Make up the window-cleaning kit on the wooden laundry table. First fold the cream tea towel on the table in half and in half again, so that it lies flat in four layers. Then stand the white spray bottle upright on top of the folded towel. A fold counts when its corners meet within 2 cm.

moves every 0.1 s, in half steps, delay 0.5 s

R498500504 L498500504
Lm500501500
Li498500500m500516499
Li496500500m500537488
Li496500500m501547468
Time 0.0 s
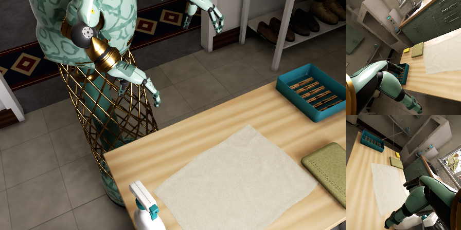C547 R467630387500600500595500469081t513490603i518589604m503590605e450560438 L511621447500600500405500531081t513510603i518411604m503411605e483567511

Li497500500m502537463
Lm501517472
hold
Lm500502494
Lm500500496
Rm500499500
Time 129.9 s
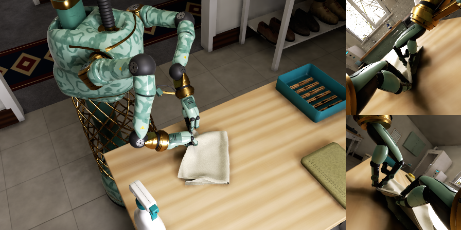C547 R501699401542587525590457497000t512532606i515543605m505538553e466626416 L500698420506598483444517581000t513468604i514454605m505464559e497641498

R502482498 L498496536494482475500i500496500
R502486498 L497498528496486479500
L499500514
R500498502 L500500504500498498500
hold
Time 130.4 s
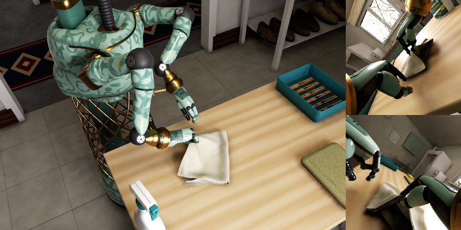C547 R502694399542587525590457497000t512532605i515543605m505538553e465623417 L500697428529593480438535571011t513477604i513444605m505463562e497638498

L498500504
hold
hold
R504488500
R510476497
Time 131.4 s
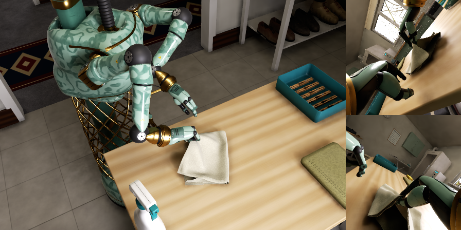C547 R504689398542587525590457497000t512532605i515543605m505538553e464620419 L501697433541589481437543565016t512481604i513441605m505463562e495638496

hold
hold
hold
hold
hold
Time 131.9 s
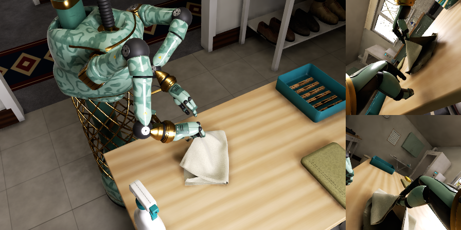C547 R506684396542587525590457497000t512532605i515543605m505538553e463618421 L501697433541589481437543565016t512481604i513441605m505463562e495638496

hold
hold
R510486499497500506500 L512500501504514502500t500501500i500499500
R521472496495500510500 L524500498509526507500t500502500i500498500
R526468497493500511500 L528498499511532507500
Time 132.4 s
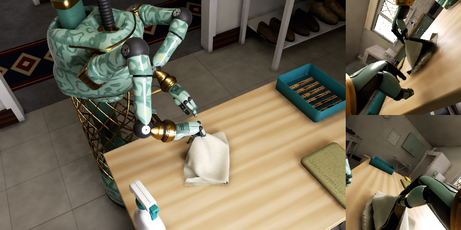C547 R506684396542587525590457497000t512532605i515543605m505538553e463618421 L501697433541589481437543565016t512481604i513441605m505463562e495638496

R526470497493502513500 L528498499509532507500t500502500i500498500
R524470496495502512500 L528498499509532507500
R522468496495502512500 L526498497509532507500t500502500i500499500
R521466496493502513500 L527500493504532504500
R518464498493502513500 L527502493494532501500i500499500
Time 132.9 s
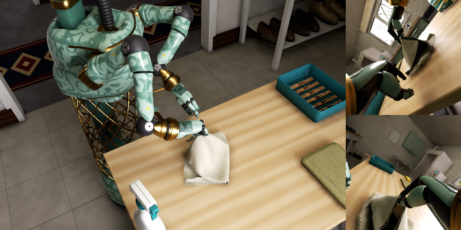C547 R510679395536590523593463499000t512532605i515543605m505538553e463616425 L505697432535592480447537576018t512482604i513439605m505463562e499636502

R512464499493502511500 L525506491484528498500
R508464503493502511500 L523510488478526496500i500499500
R506464503495502512500 L522510486476524496500e523582530
R506464503495500512500 L521512488476524496500t501501500i500499500e517594530
R504466502495500512500 L523512488477522494500e506594523
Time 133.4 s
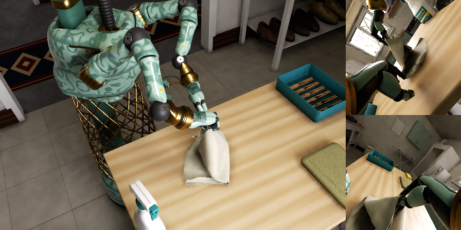C547 R517670393525595517597475499000t512532605i515543605m505538553e464615430 L513697430524594475471532591021t512484604i513438605m505463562e502636510

R504468502495502512500 L521510488477520494500t500501500
R502482502 L513506495484512496500
R498494504498500502500
hold
hold
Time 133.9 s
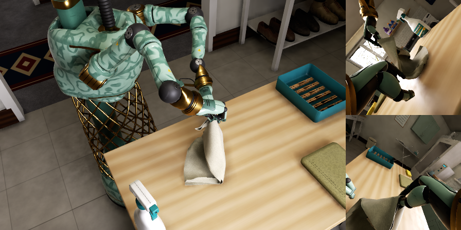C547 R518662393514598512599486499000t512532605i515543605m505538553e464615433 L518700425519586453492549587022t513484604i513437605m505463562e507657518

hold
hold
hold
hold
hold
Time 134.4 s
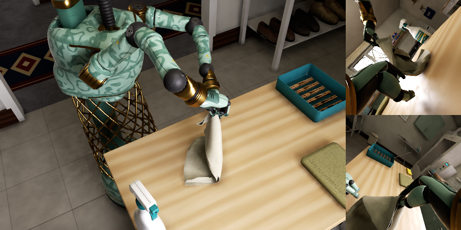C547 R519658393510599510599490499000t512533605i515543605m505538553e464614434 L521700423517581445500556583023t513485604i513436605m505463562e507662519

hold
hold
hold
hold
L482504496
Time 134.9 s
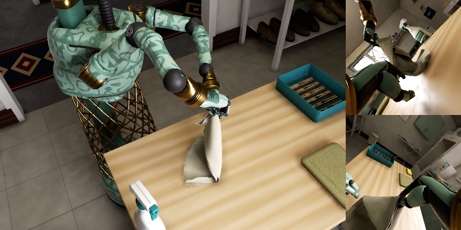C547 R519658393510599510599490499000t512533605i515543605m505538553e464614434 L521700423517581445499556583023t513485604i513436605m505463562e507662519

L467508491
L472508481
L485506472e489518469
L495504471
L503502474
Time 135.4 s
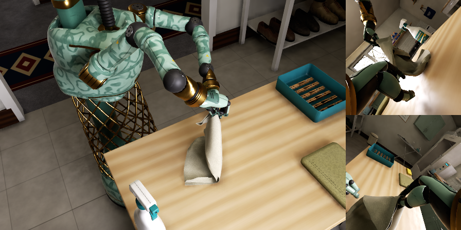C547 R519658393510599510599490499000t512533605i515543605m505538553e464614434 L521700423517581445499556583023t513485604i513436605m505463562e507663519

L504502476
R498500504 L506500479
L502500478
L498500478
L492500477t501501500
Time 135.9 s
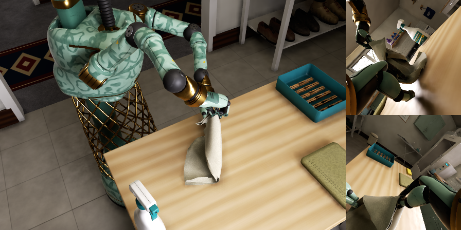C547 R519658393510599510599490498000t512533605i515543605m505538553e464615434 L517702415517582445500556583023t513485604i513436605m505463562e504666512

L488500479t501502500
L484498482
L483498488
L486500495
hold
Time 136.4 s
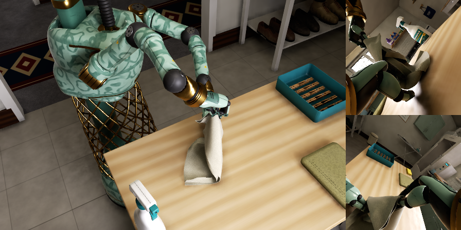C547 R519658393510599510599490499000t512533605i515543605m505538553e464615434 L517703409517582445499556583022t512485604i513436605m505463562e501664503

Lt501501501
hold
hold
hold
R496494502 L500498524t501502500i500499500
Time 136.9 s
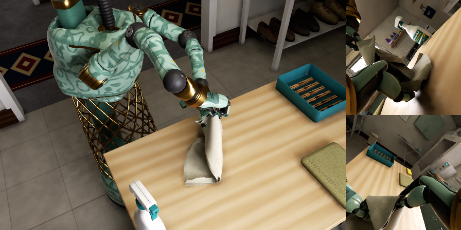C547 R519658393510599510599490499000t512533605i515543605m505538553e464615434 L514702405517582445499556583023t513486604i513436605m505463562e499665500

R494488503 L500496544t501504500i500498500
R489480507 L500494554
R485472507 L500492554t500502500i500498500e517510552
R479464506 L499492548t499500500e511510545
R475456506 L498492542t499500500e510502537
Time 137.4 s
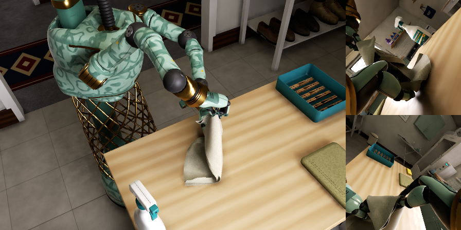C547 R518658393510599510599490498000t512533605i515543605m505538553e464614434 L515702408517582445500556583024t513486605i513436605m505463562e500665502

R473456505 L498492536i500499500e509496531
R475458506 L499490532t500501500i500499500
R479464506 L499492528
R485472507 L500494524
R491484505
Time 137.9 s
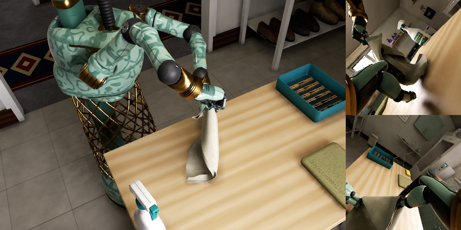C547 R515650394510599509599490499000t512533605i515543605m505538553e461611435 L515700419517581445499556583027t513488605i513434605m505463562e505668517

L497500506
hold
hold
hold
hold
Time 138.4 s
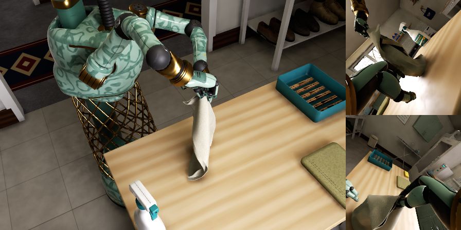C547 R510641394510599509599490499000t512533605i515543605m505538553e458608435 L516698425517581445499556583028t513489605i513433605m505463562e506667523

hold
hold
hold
hold
hold
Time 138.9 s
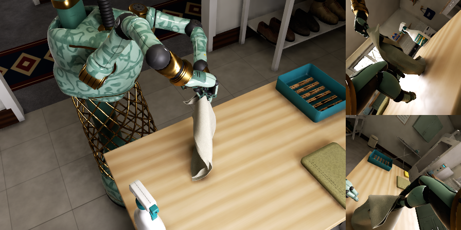C547 R510641394510599510599490499000t512533605i515543605m505538553e458608435 L516698425517581445499556583028t513489605i513433605m505463562e506667523

hold
hold
hold
hold
hold
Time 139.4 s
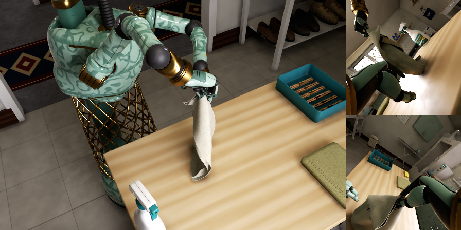C547 R510641394510599510599490499000t512533605i515543605m505538553e458608435 L516698425517581445499556583028t513489605i513433605m505463562e506667523

hold
hold
hold
L498500502501494512500i500499500
L500498502501488526500
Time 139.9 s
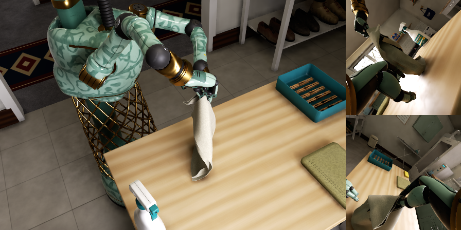C547 R510641394510599510599490499000t512533605i515543605m505538553e458608435 L516698425517581445499556583028t513489605i513433605m505463562e506667523

L502498500503486530500
L502498500503484532500t500501500i500499500
L500498500501484532500
L500500502501484530500
L500500502503486530500
L500500502503486532500i500499500
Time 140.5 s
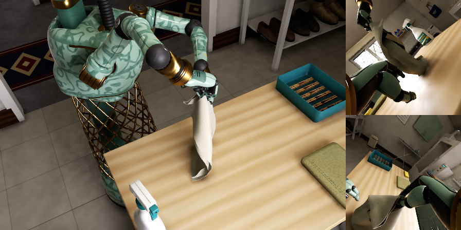C547 R510641394510599510599490499000t512533605i515543605m505538553e458608435 L516698425508584447485554583029t513489605i513432605m505463562e506666522

L500500502503484532500
L500498502501484530500t500501500
L500498502501486530500
L500500502503486530500
L500500502503484530500
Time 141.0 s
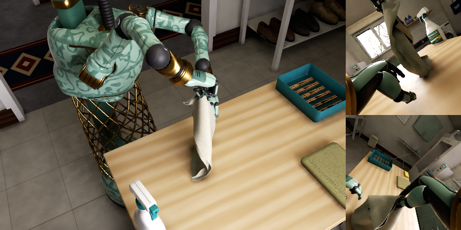C547 R510641394510599510599490499000t512533605i515543605m505538553e458608435 L517698425488585449455541579030t513490605i513431605m505463562e506665521

L498502500501484530500
L493510489501484532500
L486514478503486532500
L479518470503486528500
L475520465501486526500
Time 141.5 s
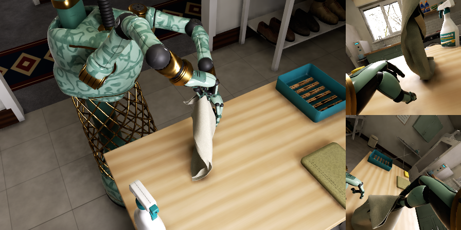C547 R510641394510599510599490499000t512533605i515543605m505538553e458608435 L517698424472580448436525573031t513490605i513431605m505463562e506664519

L477516468500492516500
L481510472499496506500
L482506476500498502500
L484504480
L489502491
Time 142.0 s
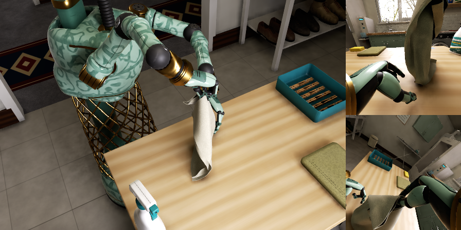C547 R510641394510599510599490499000t512533605i515543605m505538553e458608435 L512703416456571444422501563031t513490605i513431605m505463562e504667511

hold
hold
hold
hold
hold
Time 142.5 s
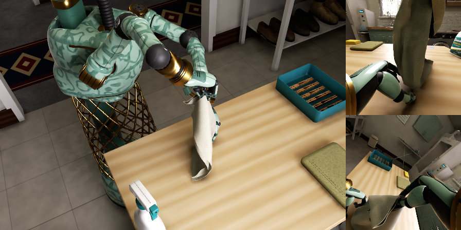C547 R510641394510599510599490499000t512533605i515543605m505538553e458608436 L510704410456570444421500562031t513490605i513431605m505463562e501667504

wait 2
Lt500496500i500505500
hold
Lt500496500i500505500
Lt500495500i500505500
Li500505500
Lt500495500i500505500
Lt500495500i500505500
Lt500495500i500505500
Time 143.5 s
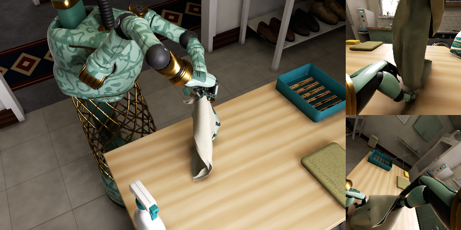C547 R510641394510599510599490499000t512533605i515543605m505538553e458608436 L510704410456570444421500562025t513487605i513435605m505463562e501667504

Lt500494500i500505500
Lt500494500i500505500
Lt500494499i500505500
Lt500494499i500505500
Lt500494500i501506500
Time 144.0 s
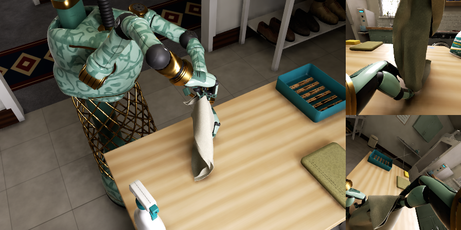C547 R510641394510599510599490499000t512533605i515543605m505538553e458608436 L510704410456570444421500562015t513481605i513442605m505463562e501667504

Li501506500
Lt500496500i501506500
Lt499495500i500506500
Lt500494500i501506499
Li501506499
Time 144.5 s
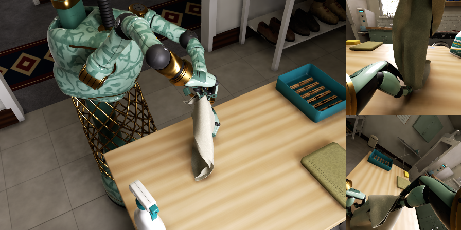C547 R510641394510599510599490499000t512533605i515543605m505538553e458608436 L510704410456570444421500562003t513472604i513450606m505463562e501667504

Lt500493499i501506498
Lt500492499i501507498
Lt500491497
Lt501484494i502513495m500500498
Lt502478491i503520491m500500497
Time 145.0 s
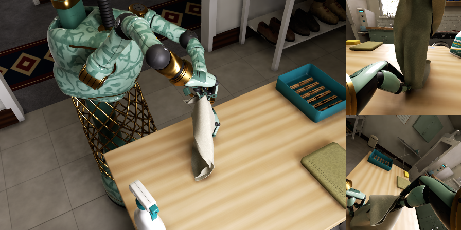C547 R510641394510599510599490499000t512533605i515543605m505538553e458608436 L510704410456570444421500562000t513468606i514455606m505463562e501667504

Lt502477490i503521490
Li504520491m500500497
Lm500500497
hold
Lm500500497
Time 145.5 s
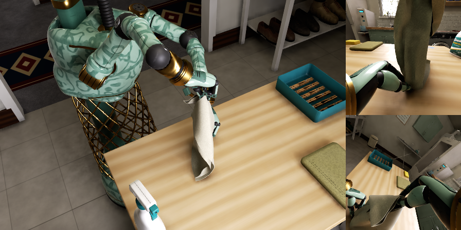C547 R510641394510599510599490499000t512533605i515543605m505538553e458608436 L510704410456570444421500562000t512468606i514457606m505463560e501667504

hold
Lm500500498
Lm500500498
hold
Lm500499498
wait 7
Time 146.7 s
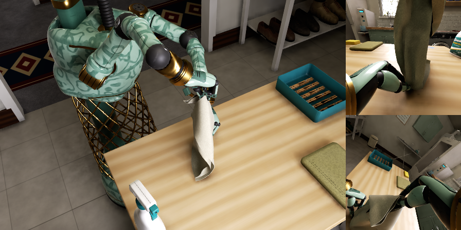C547 R510641394510599510599490499000t512533605i515543605m505538553e458608436 L510704410456570444421500562000t512468606i514457605m505462553e501667504

R508514505 L493496511507500509500
R521528508 L492494517514500518500
R529536509 L492496519516500522500
R533538507 L490496519516500522500
R539538508 L488498519518500522500
R541540508 L488498519518500522500
R541540508 L490498517516500522500
R542540506 L490500517516502520500
R537540508 L490504515514502518500
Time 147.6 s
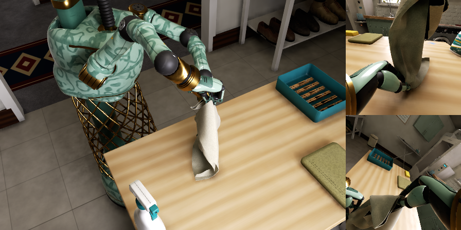C547 R517649395510599510600490499000t512533605i515543605m505538553e461612436 L508703414446569452423481560000t512468606i514457605m505462553e501665504

R533540507 L493504511513500515500
R533538507 L495504512513500515500
R531534507 L493504511511500513500
R525528507 L493506509509500511500
R517522506 L495504510507500509500
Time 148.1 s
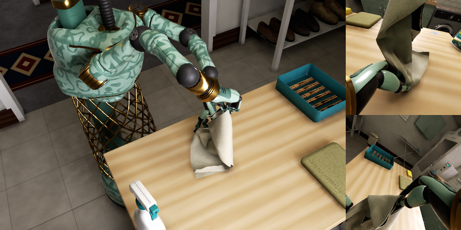C547 R530661397510599510600490499000t512533605i515543605m505538553e468619433 L506704418431563463430456556000t512468606i514457605m505462553e500663501

R508512505
hold
hold
hold
hold
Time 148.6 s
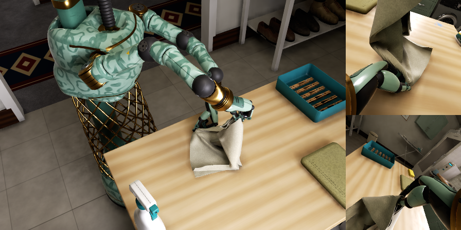C547 R538669397510599510600490499000t512533605i515543605m505538553e472626430 L505705419425558468435444551000t512468606i514457605m505462553e497663496

hold
R493500505 L493500507
R493500505
L493498507
hold
hold
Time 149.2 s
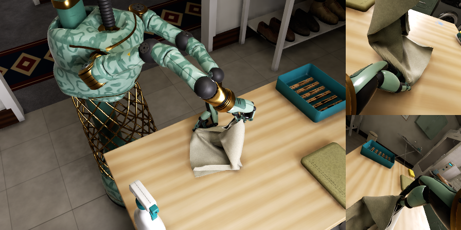C547 R538669397510599510599490499000t512533605i515543605m505538553e472626430 L505705419425558468435444551000t512468606i514457605m505462553e497663495

R496502504 L493494509t503477491
R493504505 L487492513t502482493i503514494m500500502
R491504507 L484492514t501497498i500499499m500500505e509506515
R491504505 L486494515t501499499i500498500m500502507e505512511
R491504505 L489498513t501509499i499489499m500501507e503506506
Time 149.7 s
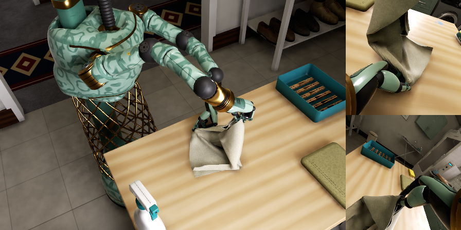C547 R537669397510599510599490499000t512533605i515543605m505538553e472626431 L505705420425558468435444551000t512468606i514457605m505462553e497663496

R491506505 L491500511t501511499i499487499m500500505
L488500515m500500502
R494504503 L482498520t500504500i499495500m500500502
L479498524i500500501m500500501
L481494524
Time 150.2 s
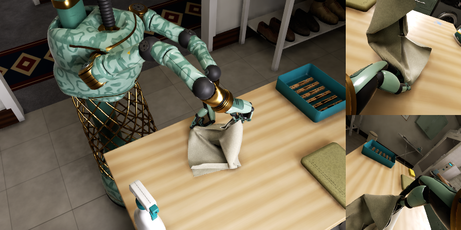C547 R536670398510599510599490499000t512533605i515543605m505538553e472625432 L503704422425558468435444551000t512469605i514453605m505464559e500664501

L486482523t500499500
R496500504 L488470521
L490462517
L495464514e503492506
L497478508e500500502
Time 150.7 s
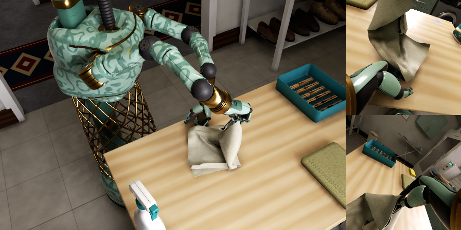C547 R536671398510599510599490499000t512533605i515543605m505538553e472625433 L499703427425558468435444551011t513477604i513444606m505463562e503663508

hold
L498498504
hold
L498498502500500498500
L501498490499504488500
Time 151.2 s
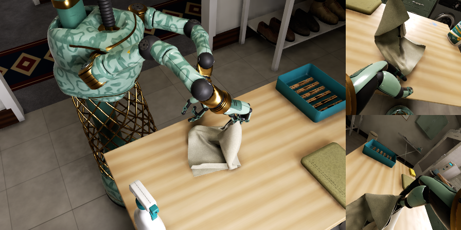C547 R536671398510599510599490499000t512533605i515543605m505538553e472625433 L497695430425558468435444551011t513477604i513444606m505463562e505660511

L506500479498508476500
L509500475499508470500
L509500475499508468500
L508508479499508472500
L506516483498506476500
L501526492499504486500
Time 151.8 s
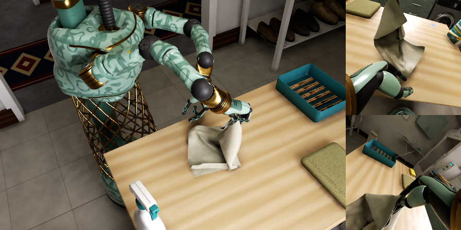C547 R536671398510599510599490499000t512533605i515543605m505538553e472625433 L499695427429564470432450553011t513477604i513444606m505463562e504658508

L498530500
L498530504
L498526504
L498514504
L498500504
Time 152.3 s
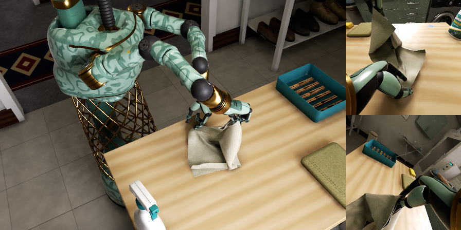C547 R535671398510599510599490498000t512533605i515543605m505538553e472625433 L501699421444579474426467558010t513477604i513444606m505463562e502656502

L502482502e496502496
L510466501
L526470501500500498500
L536486498
L530506499
